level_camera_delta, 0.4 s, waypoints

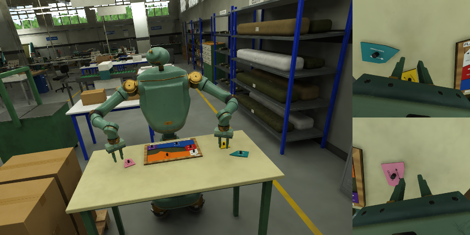R -432 709 1084, 0 100 1, -80 0 -60, 34. L 239 712 1139, -1 100 1, -92 -1 38, 34. Base. Camera 768, -4 39 92, 100 9 0

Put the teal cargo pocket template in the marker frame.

R500500500 L594502476500448499500 B500500500
